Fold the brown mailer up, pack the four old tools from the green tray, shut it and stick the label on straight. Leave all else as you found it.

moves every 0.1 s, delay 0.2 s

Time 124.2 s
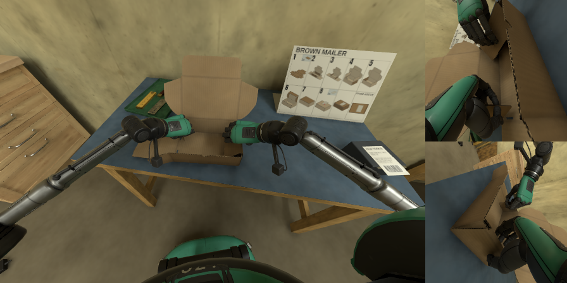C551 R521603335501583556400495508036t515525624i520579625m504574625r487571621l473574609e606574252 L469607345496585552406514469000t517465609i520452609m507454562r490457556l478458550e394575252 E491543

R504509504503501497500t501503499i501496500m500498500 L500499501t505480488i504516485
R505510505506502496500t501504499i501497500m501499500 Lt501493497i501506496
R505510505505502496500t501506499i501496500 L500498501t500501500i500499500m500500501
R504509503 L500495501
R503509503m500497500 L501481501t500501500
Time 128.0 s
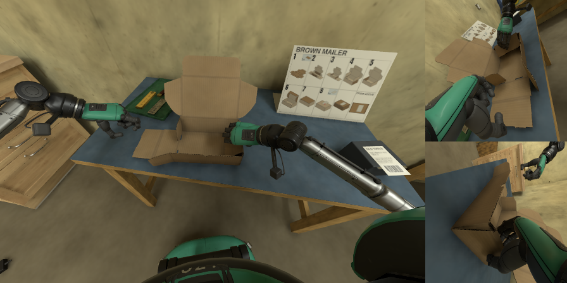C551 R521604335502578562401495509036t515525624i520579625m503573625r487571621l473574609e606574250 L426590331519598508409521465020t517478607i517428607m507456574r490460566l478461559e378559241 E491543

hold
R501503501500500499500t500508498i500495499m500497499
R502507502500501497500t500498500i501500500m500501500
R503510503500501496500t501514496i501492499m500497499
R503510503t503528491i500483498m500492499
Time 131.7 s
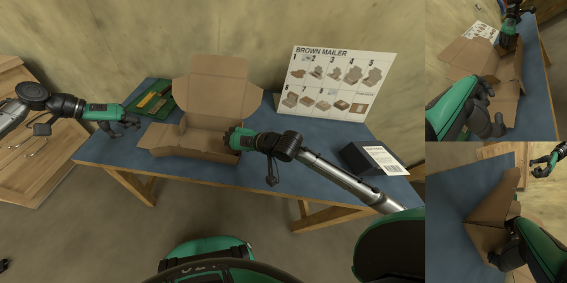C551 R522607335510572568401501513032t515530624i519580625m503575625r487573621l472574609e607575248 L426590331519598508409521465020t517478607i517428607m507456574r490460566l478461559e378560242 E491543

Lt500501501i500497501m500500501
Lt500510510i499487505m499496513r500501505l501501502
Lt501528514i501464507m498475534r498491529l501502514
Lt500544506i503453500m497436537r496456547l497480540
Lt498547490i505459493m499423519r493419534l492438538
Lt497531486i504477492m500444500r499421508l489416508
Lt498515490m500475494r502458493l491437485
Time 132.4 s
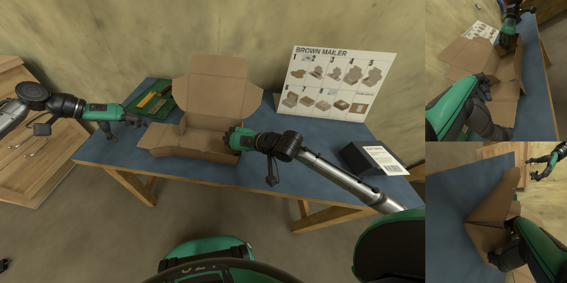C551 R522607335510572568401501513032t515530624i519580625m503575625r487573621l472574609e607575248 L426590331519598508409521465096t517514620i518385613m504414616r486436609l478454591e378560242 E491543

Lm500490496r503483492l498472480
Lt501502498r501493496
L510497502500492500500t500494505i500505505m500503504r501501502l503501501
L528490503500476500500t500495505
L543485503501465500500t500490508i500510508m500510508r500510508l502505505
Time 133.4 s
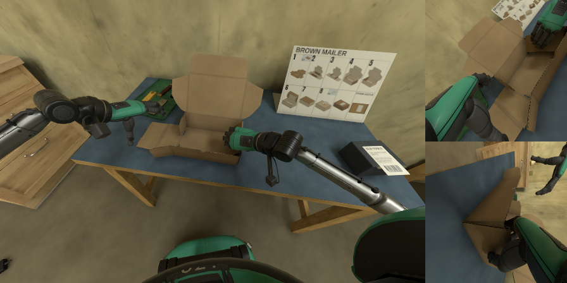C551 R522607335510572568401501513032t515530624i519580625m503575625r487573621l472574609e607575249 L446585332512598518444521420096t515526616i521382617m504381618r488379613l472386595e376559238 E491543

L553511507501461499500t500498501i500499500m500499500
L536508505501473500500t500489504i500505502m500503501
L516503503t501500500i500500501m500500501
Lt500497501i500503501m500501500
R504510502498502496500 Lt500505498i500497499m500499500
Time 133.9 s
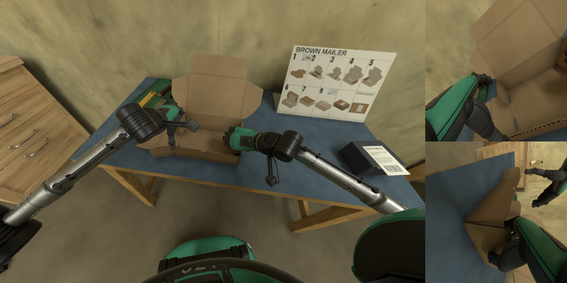C551 R522607335510572568401501513032t515530624i519580625m503575625r487573621l472574609e606575248 L467588335501597523496523403096t515518619i521386619m504384619r488382615l472386595e397577254 E491543

L500501501500500500500
Li500498499
hold
L501505503t498504498i500497498m500497498r500497498l500497498
L500514507498500500500t497503498
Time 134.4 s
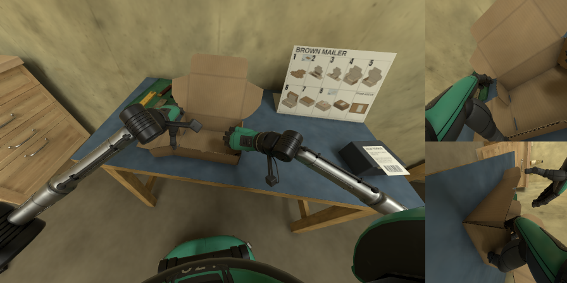C551 R522607335510572568401502513032t515530624i519580625m503575625r487573621l472574609e606575249 L467589335501597523496523403096t515522618i521384618m504383619r488382615l472386595e399577255 E491543

L500522510t499504497i500495496m500495496r500496497l499496496
L500524511497500500500t500504497r500497497l499496496
L500520509497500500500t502503498r500498498
L501513506495500500500
L501508504495500500500
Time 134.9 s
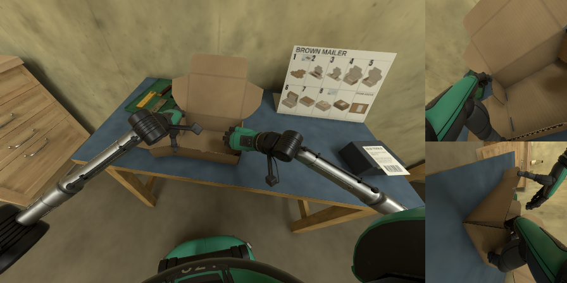C551 R522607335510572568401502513032t515530624i519580625m503575625r487573621l472574609e607575249 L467596338501598520496520402096t513528614i521379614m504378615r487378612l472384593e400579255 E491543

L501506504495500501500t501500500
L501504503496500501500
L500503502t501500500
hold
L500503502m500502502
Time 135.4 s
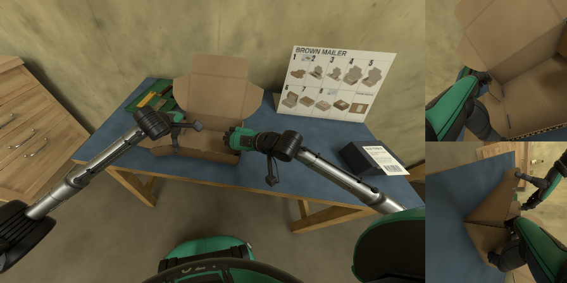C551 R522607335510572568401502513032t515530623i519580625m503574625r487573621l472574609e606575249 L467599339500599513496513401096t514529613i521378614m504376614r487377611l472383592e402579257 E491543

Lt501500500
Lm501503502
Lm501504502
R504508501
R504507501t503526490i501484498m501492498
R503506502t501509498i501494500m500497500 Lm500505503
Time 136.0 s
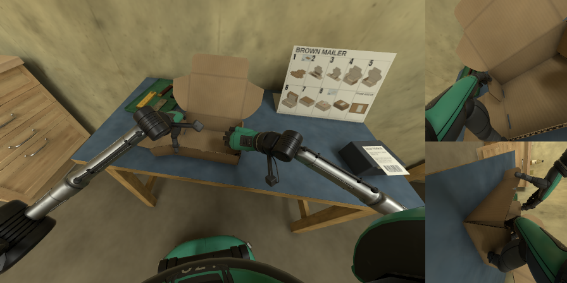C551 R522607335511572568401502513032t515530623i519580625m503574625r487573621l472574609e606575249 L467599339500599514496514401096t515529613i521378614m504376614r487377611l472383592e402579257 E491543

R503505502t500499500i500501500m500501500r500501500l500501500 L500503502498500500500i500502502r500502502l500501501
R503504502t500499500r500502500l500502500 Lt500494503i500502501m500503501r500505504l500503503
Rt500498500i500501500m500502500r500503500l500503500 Li500502501
Rt500498500i501500500m500502500r500503500l500503500 Lt500493504i500502501m500503501r500504503
R502504501t500497500i501501501m500503500l500503500 Lr500502501
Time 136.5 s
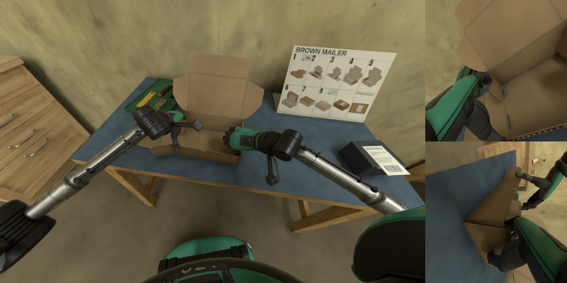C551 R523607335512573567401503514036t516529624i518584624m503577625r487574621l472576609e606575249 L467599339501599513496513401096t515527614i521380615m504376614r487381614l472385594e402579257 E491543

hold
Ll500501501
hold
Ri501497500m501500500 L500502502
Ri501496500 Lt500495502i500501501m500505503r500501501
hold
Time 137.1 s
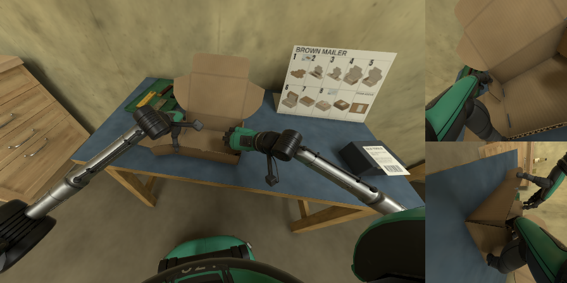C551 R523607335513573567401504514043t515526624i518587625m503580625r487576621l472579609e606575249 L467599339501599513496513401096t515525616i521382616m504376614r488384616l472387596e402579257 E491543

Ri501496500m500499500
L499503500t500494503i500502501m500506503r500501501l500501501
Lt500493503i500503501
Ri502496500 Lt500492503m500507503
Lt500492503i500502501r500501500l500501501
Ri502495500 L500502501t500494503r500500499
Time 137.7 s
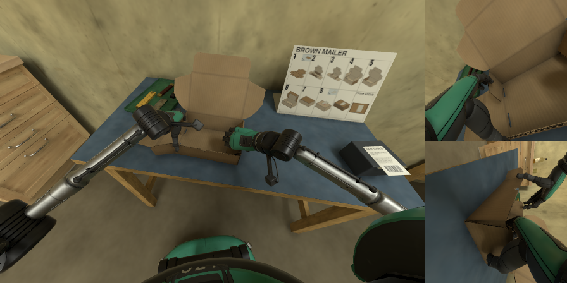C551 R523607335513573567401505514042t515526624i518586625m503580625r487576621l472579609e606575249 L467599339501599513496513401096t515522617i521385618m504376615r488385617l472388597e402579256 E491543

L500499502498501500500t500499501i500498499m500506503r500497498l500498498
L500497503498502500500t498506497i500492495m500501499r500491494l500495495
Rm500498500 L500496504499502500500t501509496i500491495m500499499r500491494
Rm500497500 L500496503t500509494i500494496m500498498
Ri500498500m500497500 L500498500t501505496
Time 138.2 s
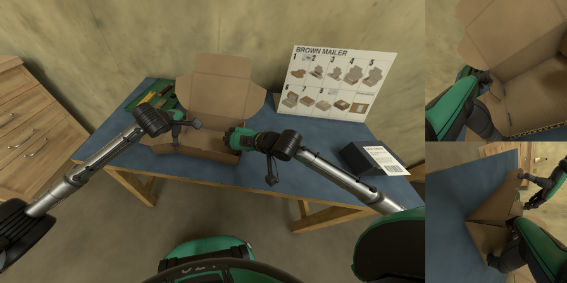C551 R523607335513573567401505514041t515525624i519583625m503579625r487576621l472579609e606575249 L467598340501599512494513401096t514524616i521381615m504378615r488380613l472387596e402578257 E491543

L500501498t500502498l499496496
L500504498
Ri500499500 L500505499
Rt500501499i500499499 L500506500l499496496
L500505500
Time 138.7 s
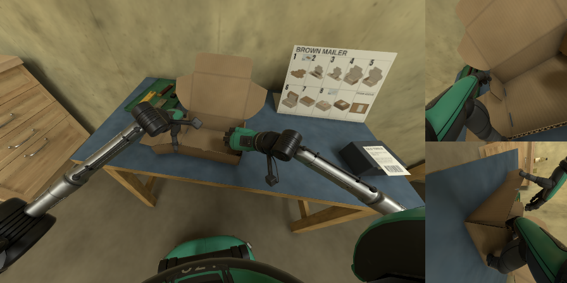C551 R523607335513573567401505514039t515525624i519583625m503576625r487576621l472579609e606575249 L467598340501599512494512401096t515530612i521377613m504376614r488376610l472385594e402578257 E491543

Ri500499500
Lt500499500l499496496
Ri500500501
Lt500499501
Lt500499501r500502501l500499499
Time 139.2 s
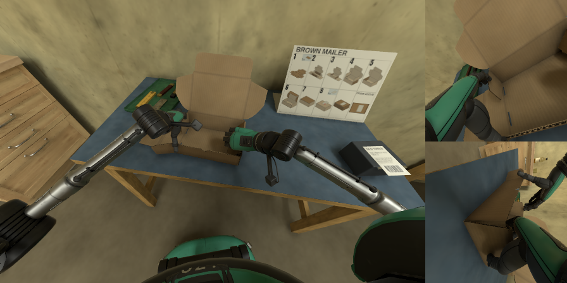C551 R523608335513573567401505514039t515525623i518584624m503576625r487576621l472579609e606575249 L467600340501599512494512401096t515531611i521377613m504376614r488376610l472383592e402579256 E491543

Rt500501500 L500502501t500495503i500502501m500502500r500505504l500503502
Ri500499500 L500504500
Rm499499499 L500505500t500495503i500503502m500501501r500504503
Rt500502500 L500505500l500499499
L500505499
Rm500499500 L500504497t500497501i500502501m500502501r500502501l500499499
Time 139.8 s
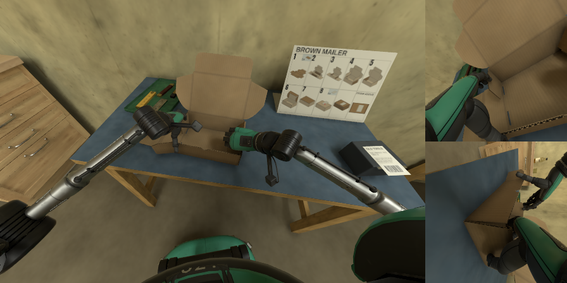C551 R523608335513573567401505514040t515525623i518585625m503576625r487576621l472579609e606575249 L467601340501599512494512401096t515527614i521379614m504378614r488381614l472387596e402579256 E491543

Rt500502499 L499503496t500497502m500503502l499500500
Rm501499500 L499503496t500499500i500499499m500501500r500499500l499497498
Rt500503499 L499504497t500503499i500497499m500498499r500493495l498492492
L500504498t500504498
L500504499i500498499
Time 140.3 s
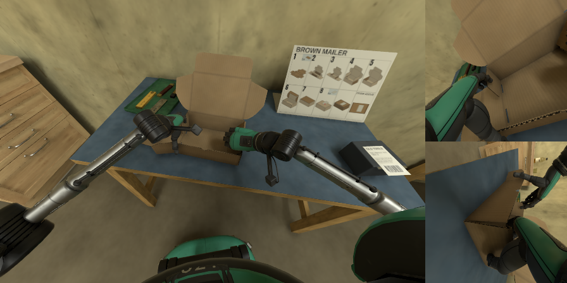C551 R523608335513573567401505514039t515526623i518585625m503576625r487576621l472579609e606575249 L467603338501599512494512401096t515524616i521381615m504380616r488383615l472388597e401580254 E491543

L500505499t500502499
Rt501503499 L500507500t500499500i500503502m500503503r500504503l500502502
L500506500r500509507l500505505
Rt501504499 L500504500m500503502
Lr500505503
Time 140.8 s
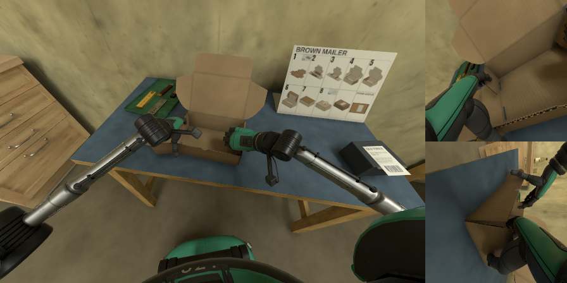C551 R523608335513573567401505514039t516526623i518584625m503576625r487576621l472579609e606575249 L467605338501599512494512401096t515527614i521379614m504377615r488377611l471383593e401580253 E491543

Rm500500501
hold
Ri500500499
L500492500
Rt500504500 L500479499
Ri500499500m500499499 L500465500500505500500t500503499i500496497m500496497r500493495l500493493
Rt500505499i500499501 L500458501500514500500t500504498r500492494l500493494
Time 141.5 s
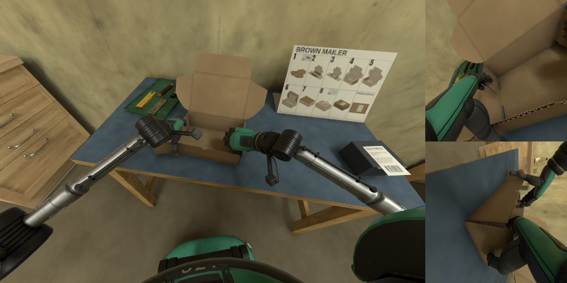C551 R523608335513573567401505514039t516527623i518585624m503576626r487576621l472579609e606575249 L466605338501599512494512401096t515526615i521381616m504380617r488385617l471388597e401580253 E491543

L499463506501524501500t500502499i500498499m500499499r500494496
Rm501498500 L500475512502533503500m500501501
L500487518503539506500t500498501m501500500r500502502l500502502
Rt500503499 L501494522504543507500t500491505i500505502m500502501
Ri501499500m500498499 L501498523505544507500t500498501i500503502m500502501r500503502
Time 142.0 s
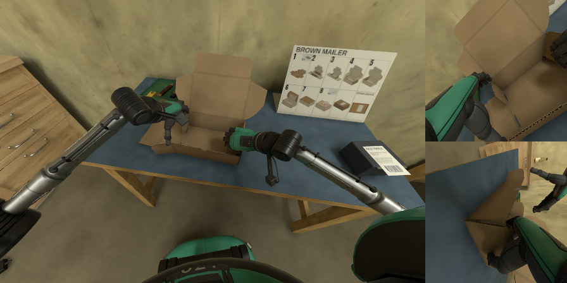C551 R523608335513573567401505514038t516528623i518585625m503577625r487576621l472579609e606575249 L467589339502599513465513407096t515529613i521378614m504378615r488377612l471381590e397573258 E491543

L501500523506544506500t500497502i500504503m500505504r500503502l501503503
L501501523506544507500i500503503r500505503l501504504
L501501523505544507500i500504503m500504504
Rm500497500 L501500523505544507500t500498501i500505503m500505503r500505503l500504504
Ri500499500 L502500523505544507500t500497502m500505503
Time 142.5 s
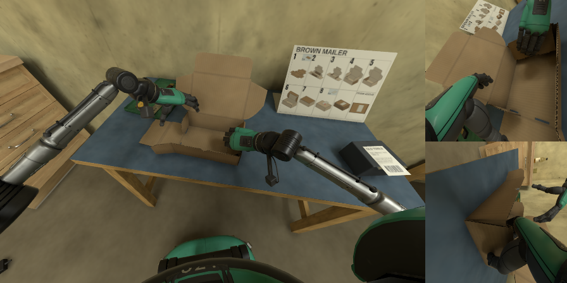C551 R523608335513573567401505514038t516528623i519585625m503576625r487576621l472579609e606575249 L467587350502598520410510458096t515524616i521383617m504382618r488382615l472385595e399565267 E491543

L502500518505535506500
L501500509503519503500t500497502
Lt500493502i500505502m500502500
Lt501500500i500500501m500499500
Rt501502499i499499500 Lt501501500i500499500m500499500
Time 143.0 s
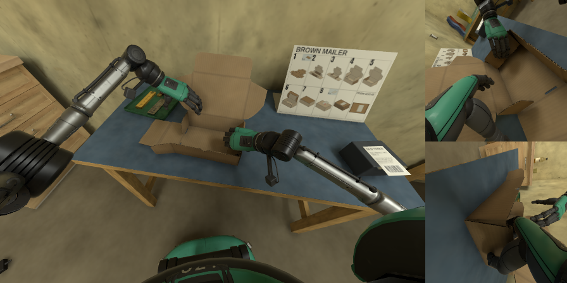C551 R523608335513573567401505514037t516528622i519585625m503576625r487576621l472579609e606575248 L468587360507597524402502520096t515520619i521388620m504388622r488387618l472391599e414556280 E491543

Lm500499500
hold
Ri500499500 L500499499
Rt500503500m500498499
L499499499500500501500
hold
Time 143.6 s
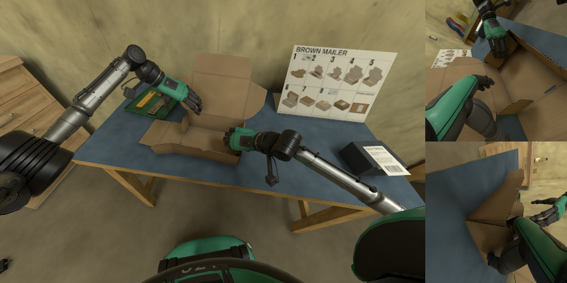C551 R523608335513573567401505514037t516527622i518584625m503576625r487576621l472579609e606575249 L468587360506597525402502520096t516519620i521388621m504387622r488387618l472391599e414556280 E491543

L500499500
hold
Ri501499500 Ll499498498
Lt500499500i499501500m500507501r500501501
Lt499497502i497503502m500531498r500522503l500506503
Rm500498500 Lt500495502i496505502m501560476r500555491l503537507
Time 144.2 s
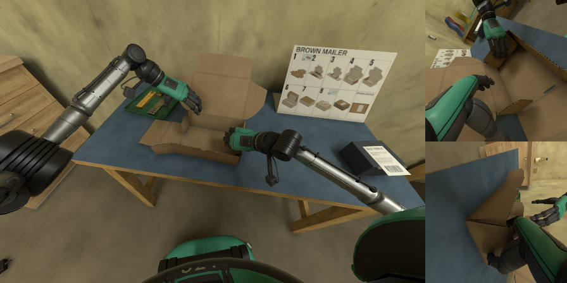C551 R523608335513573567401505514037t516528623i518584625m503576625r487576621l472579609e606575249 L468587360506597525402501520096t516519620i521388621m504388622r488387618l472391599e414556280 E491543

Rt500502499 Lt500495503i496506503m502556459r502567460l506564487
Lt500496502m500533458r502544450l506558458
Li498500500m501509478r502517464l502528456
Lm501502491r501502487l501504476
Lm501501496r501501493l502500494
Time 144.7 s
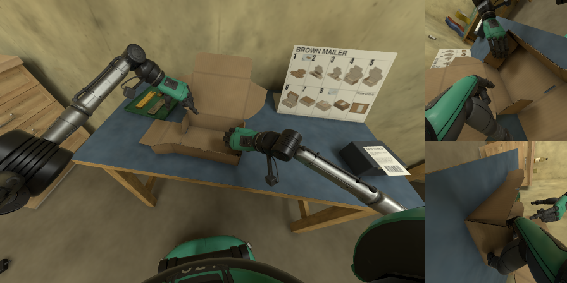C551 R523608335513573567401505514037t516528622i519584625m503576625r487576621l472579609e606575249 L468587360506597525402501520073t515513623i516395624m505455580r489459577l478462576e414556280 E491543

L500501500t500498501i500502501m500501497l501500496
Rt499502500i500500501 L500504499t500492502i500508502
L500508499t500489501i500511501
Rm501499500 L500510498t500487501i500512501
Rt500502500i500499499 L499511499i499511494
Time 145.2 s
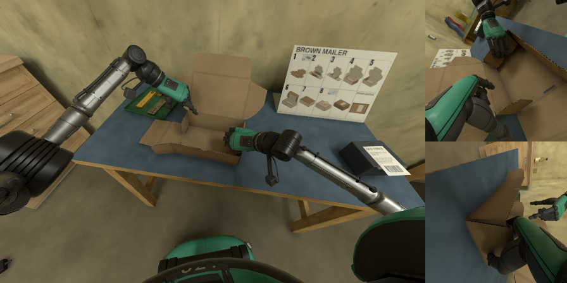C551 R523608335513573567401505514038t516527622i519585625m503575625r487576621l472579609e606575249 L468588360506597525402501520064t515508624i515400625m506456574r491460566l479461560e414556280 E491543

L499511499i499512487
L499511499i501512483
L500515498t500500497i502510488
L500519497t500496493i502510495
L500523497t500491486i501510499
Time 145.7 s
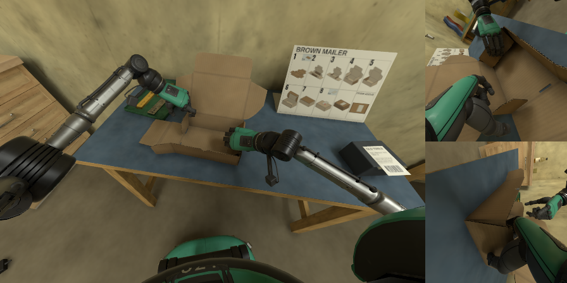C551 R523608335513573567401505514037t516528623i518585624m503576625r487576621l472579609e606575249 L468593359506597525402501520042t515496625i516422610m506456574r491460566l479461560e414558279 E491543

L499521497t500489484i500505500
L500514498t501490488i500504500
Lt501490494
Lt501490498
Rm500498499 Lt500499499i500503499
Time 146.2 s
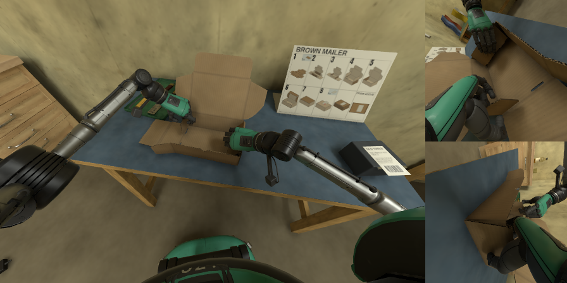C551 R523608335513573567401505514037t516528623i518585624m504576625r487576621l472579609e606575249 L468602358506597525402501520022t516482607i517432608m506457573r491460566l479461560e414562277 E491543

Rt500501499i499500500 Lt501495498i502509496m500500499r499499498l500500498
Lt501487495i503517492m500500497r500500497l500500497
Ri500500501m499498500 Lt502480493i504519490m500500497r500500497l501500497
Ri501500500 Lt502483494i503515493m500500497r500500497l501499497
Ri501498500 Lt502487496i502510498m500500497r500500497
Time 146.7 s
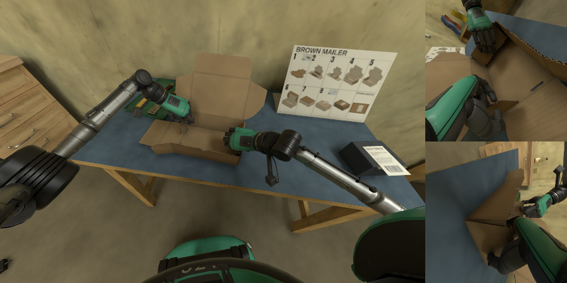C551 R523608335513573567401505514038t516527622i518585624m503576625r487576621l472579609e606575249 L468602358506597525402501520002t517468603i520446602m506457570r490460564l479461558e414563277 E491543

Rm500499500 Lt502487495i502511496m500500497r500500497l500500498
Lt502485493i502513494m500500497r500500497l500500498
Ri500498500m501499500 Lt502483491i503515492m500500497l500500498
Lt502483490i503516491r500499497l500499498
Rt500502500 L499503501500500500500i503516490m500499498l500499498
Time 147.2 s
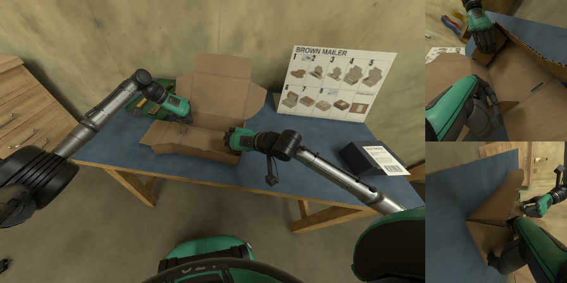C551 R523608335513573567401505514037t516527622i518584625m502575625r487576621l472579609e606575249 L468602358506597525402501520000t517464605i520449604m506457566r491460560l479460554e414562277 E491543

Ri500498500 Lt503482488
Lm500499499r499499499l500499499
Ri500497500
hold
Lr500498499
L499504501
L499505501
L499505500
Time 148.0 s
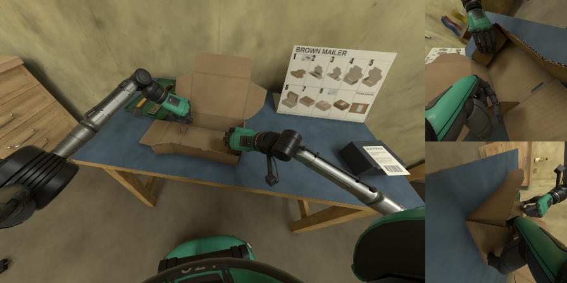C551 R523608335513573567401505514036t516528622i518583625m503575625r487576621l472579609e606576249 L468601358506597525402501520000t517464605i520450605m506455563r490458556l478459551e413563277 E491543

Rt500501500m500500499 L498506500
L498506499
L498505499
L499505499
Rm500500501 L499505499
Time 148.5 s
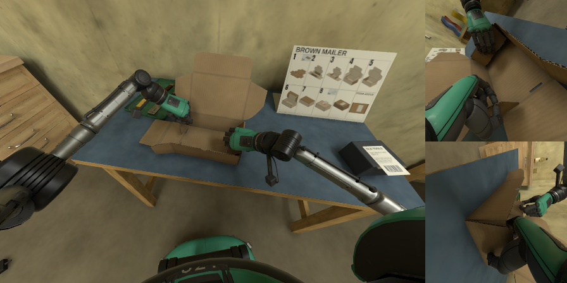C551 R523608335513573567401505514037t516527623i518583625m503575624r487576621l472579609e606576249 L467602357506597525402501520000t517464605i520450605m506455563r490457556l478459551e413563277 E491543

L499505499
L499505500
L499505501
hold
hold
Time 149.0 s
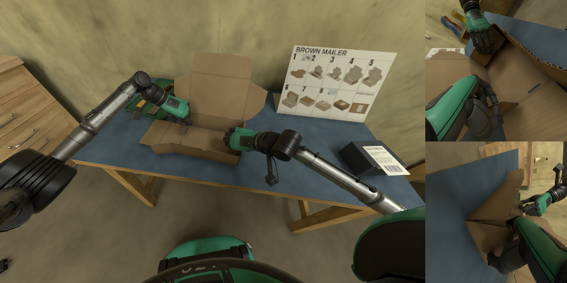C551 R523608335513573567401505514037t516527623i518583625m503576625r487576621l472579609e606575249 L467603357506597525402501520000t517464605i520450605m506455563r490457556l478459551e412564276 E491543

R500498501495499508500
R501496502490498516500i500497500r500499500l500499500 L499506501
R501495503487498521500
R501496503488499519500t500496501i503499500m501497500r500498500l500498500
R499498503492502509500t500503500i503496500m501498499r500498500l500497500
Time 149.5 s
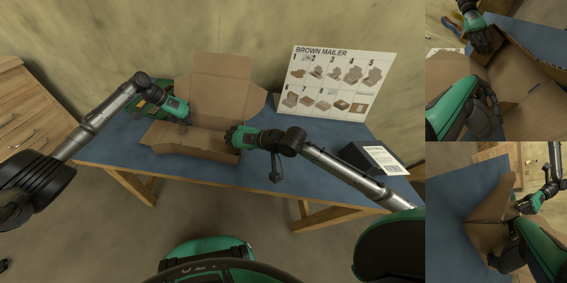C551 R523607335502580561401492513037t516527623i518582625m503576625r487576621l472579609e608573249 L467603356506597525402501520000t517464605i520450604m506455563r490457556l478459551e412564276 E491543

R498502502496505496500t501520495i502489499m501494498
R498504501500507489500t503534488i500482498m500491498 L499506502
R498503500502508487500t504535486i499483498m500491498
R498503500503508487500t505532486i499483497m500489498r500498500l500498500 Lt503482489i504516489
R499503500504508487500t506531486i499483496m500489497r500495500l500496500
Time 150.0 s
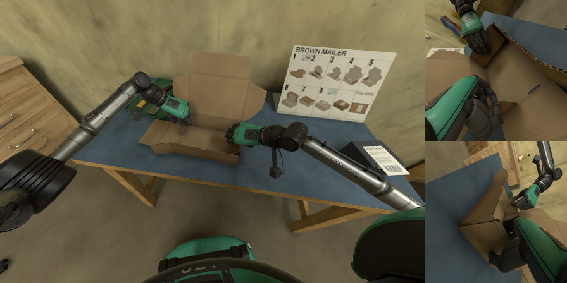C551 R523607335503584553403491521025t514533622i521574625m504571624r487574621l472576609e608572251 L467603357506597525402501520000t518464605i520450605m506455563r490457556l478459551e412564276 E491543

R500504500504508488500t507532485i500483496m500488497r500494500l500495500
R501505501504509488500t507533484i500483496m501488497r500495500l500495500 L500506502
R502505501504509488500t508533484
R503506501504509488500t508534483
L500506503
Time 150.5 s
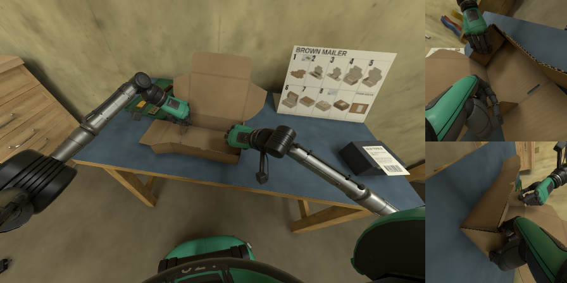C551 R523607335525578558406507532022t514533623i521572624m504570624r487567621l472570609e602579253 L467603357506597525402501520000t517464605i520450605m506455563r490457556l478459551e412564276 E491543

R505506502501504495500
hold
hold
Rt509534483
hold
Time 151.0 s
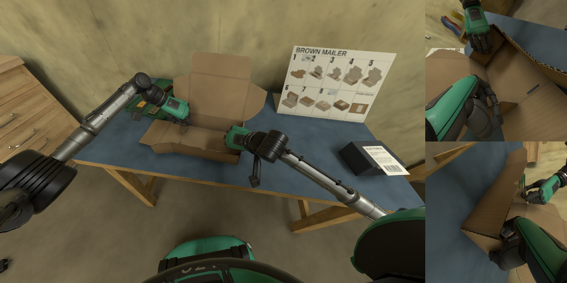C551 R523607335533573560408511537022t514534623i521572624m505571625r487567621l472569609e599582253 L467603357506597525402501520000t517464605i520450605m506455563r490457556l478459551e412564276 E491543

hold
R506507504501498501500
R507508506504494505500t507526488i499487497m500490497 L501505505
R507508508506492507500t502509497i500496499m500497499 L501504506
R506508508506492507500t501504500i500500501m500499500r500501500l500501500
R506509505504495504500t503518494i500491499m500495498 L501504504t502483489i504517487
R508508502501498501500t505532486i500482497m500491498
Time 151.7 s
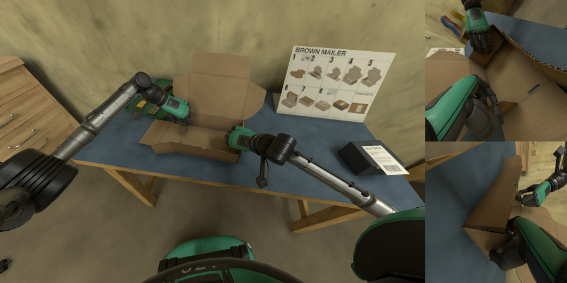C551 R524608336520572567404500528023t514534623i521574624m504571625r487567621l472569609e604578250 L467603357506597525402501520000t518464605i520450605m506455563r490457556l478459551e413564277 E491543

R506507501t506535482i500479495m500489497
Rt507532484i500478495r501495499
Ri499478494m500487496
Rt507530485
Rt507530484m501488496r500495499
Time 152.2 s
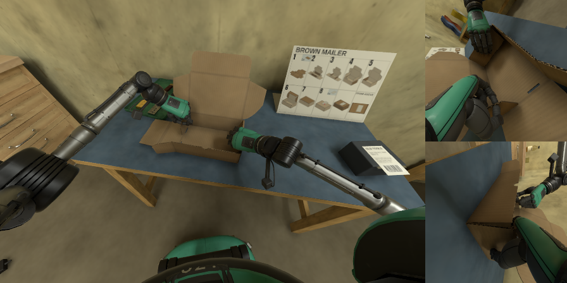C551 R525608336515571569403496524018t513538623i520573625m504571625r488567621l473570609e608574247 L468603358506597525402501520000t518464605i520450605m506455563r490457556l478459551e413563277 E491543

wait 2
R503507502r500497499
R503510502
R503513502
R503516502
R503517502t507531484i500481496m500489497r501496499
R504519502
